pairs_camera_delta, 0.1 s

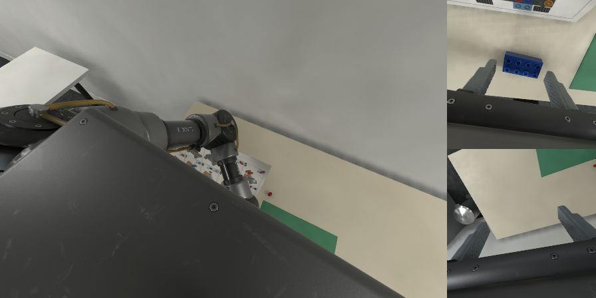R 568 182 221, 0 47 88, -85 -47 25, 110. L 1 313 725, 0 46 89, 84 48 -25, 77. Base. Head 32 62. Camera 830, 0 -47 -88

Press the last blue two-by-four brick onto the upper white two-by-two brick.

R: position x=+1 y=+0 z=+0 | L: position x=+0 y=+0 z=+0 rotation rx=-0.1 ry=+0.0 rz=-0.2 | base forward=+0 left=+0 turn_left=+0.0 | head pan=-0.1 tilt=+0.0
